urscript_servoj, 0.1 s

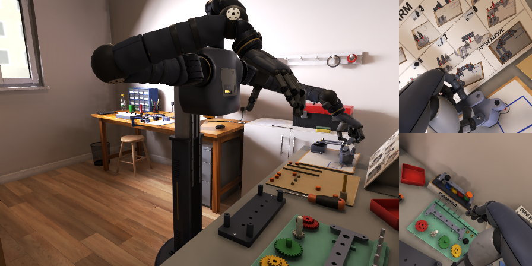R joints 106 89 -85 124 -100 77 -144, 448 -376 315, 0 0 -100, 100 0 0, 96, tips 15 -12 123, 21 106 124, 4 106 125, -13 107 122, -28 104 102. L joints 59 62 -71 108 45 -58 50, 564 286 101, 3 0 -100, -100 6 -3, 6, tips 18 -31 106, 18 -61 108, 6 -45 63, -10 -42 56, -22 -42 51. Torso joints 727. Base. Camera 646 -942 388, -57 79 -22, 81 59 0
servoj([1.8531, 1.5489, -1.4921, 2.1649, -1.7392, 1.3396, -2.5058]) # right
rq_move(0) # right
set_thumb([0.015, -0.012, 0.123]) # right
set_index([0.021, 0.106, 0.124]) # right
set_middle([0.004, 0.106, 0.125]) # right
set_ring([-0.013, 0.107, 0.122]) # right
set_little([-0.028, 0.104, 0.102]) # right
servoj([1.0252, 1.0834, -1.2447, 1.8800, 0.7863, -1.0037, 0.8701]) # left
rq_move(238) # left
set_thumb([0.018, -0.031, 0.106]) # left
set_index([0.018, -0.061, 0.108]) # left
set_middle([0.006, -0.045, 0.063]) # left
set_ring([-0.010, -0.042, 0.056]) # left
set_little([-0.022, -0.042, 0.051]) # left
set_torso([0.727])
set_base([0.000, 0.000, 0.0000])

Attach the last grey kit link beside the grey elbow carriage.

servoj([1.8522, 1.5496, -1.4931, 2.1657, -1.7400, 1.3388, -2.5057]) # right
servoj([1.0078, 1.0973, -1.2403, 1.8175, 0.7777, -0.9631, 0.8802]) # left
rq_move(255) # left
set_thumb([0.018, -0.034, 0.104]) # left
set_index([0.019, -0.055, 0.106]) # left
set_ring([-0.010, -0.042, 0.057]) # left
set_little([-0.021, -0.041, 0.051]) # left
